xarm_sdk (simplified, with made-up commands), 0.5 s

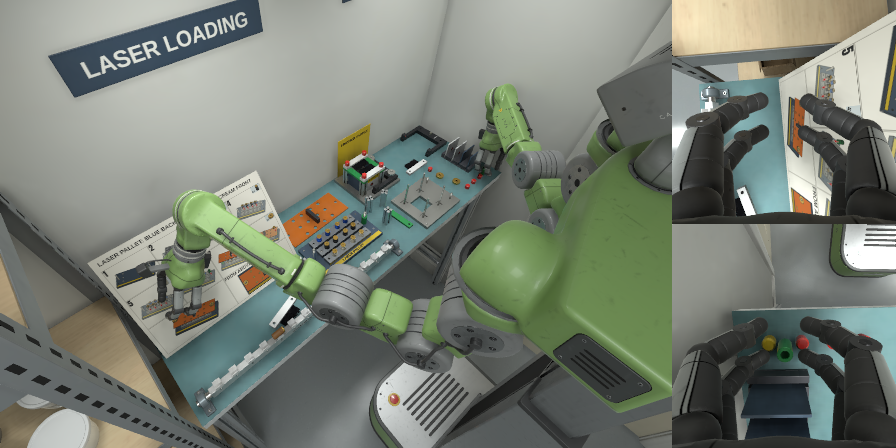R 414 -508 27, -21 -1 -98, -4 100 0, 30, tips 19 -22 147, 18 23 146, -18 22 146, -18 -24 146. L 532 556 168, 4 50 -87, 100 -7 0, 30, tips 18 23 146, 18 -23 146, -18 -23 146, -18 23 147. Base. Camera 46 508 874, 48 -40 -78, -64 -77 0
right.set_servo_cartesian([413.7, -507.9, 27.0, 180.0, -12.0, -177.6])
right.set_gripper_position(201)
right.move_thumb(18.6, -22.5, 146.5)
right.move_index(18.4, 23.3, 146.4)
right.move_middle(-18.4, 22.5, 146.5)
right.move_ring(-18.4, -23.6, 146.4)
left.set_servo_cartesian([532.4, 555.6, 168.1, -180.0, -29.9, 85.9])
left.set_gripper_position(200)
left.move_thumb(18.4, 22.7, 146.4)
left.move_index(18.4, -23.0, 146.2)
left.move_middle(-18.4, -23.3, 146.2)
left.move_ring(-18.4, 23.2, 146.5)
base.move(0.0, 0.0, 0.0)

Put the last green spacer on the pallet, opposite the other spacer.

right.set_servo_cartesian([412.9, -507.2, 23.8, 180.0, -11.9, -177.6])
right.set_gripper_position(84)
right.move_thumb(18.7, -12.6, 146.5)
right.move_index(18.4, 15.2, 146.4)
right.move_middle(-18.4, 13.1, 146.5)
right.move_ring(-18.4, -15.9, 146.4)
left.set_servo_cartesian([532.4, 555.5, 168.1, -180.0, -29.8, 85.8])
left.set_gripper_position(197)
left.move_thumb(18.4, 22.1, 146.4)
left.move_index(18.4, -22.1, 146.3)
left.move_middle(-18.4, -23.4, 146.1)
left.move_ring(-18.4, 23.3, 146.5)
